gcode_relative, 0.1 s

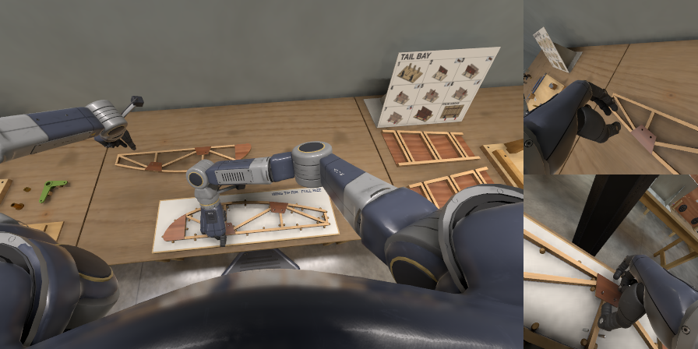R 243 109 29, -1 -7 -100, -100 1 1, 30, tips 16 16 107, 16 78 108, 6 43 74, -10 40 65, -21 39 59. L 547 426 150, 0 0 -100, -58 -82 0, 18, tips 15 -30 124, 24 -64 125, 6 -64 125, -9 -40 66, -21 -39 59. Base. Head -6 63. Camera 97 -4 717, 45 -5 -89, -10 -100 0

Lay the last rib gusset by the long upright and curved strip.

T1 G91 G1 X0.0 Y0.2 Z2.5 A0.0 B0.0 C0.0 S30.2
T2 G91 G1 X0.0 Y0.0 Z0.0 A0.0 B0.0 C0.0 S18.6
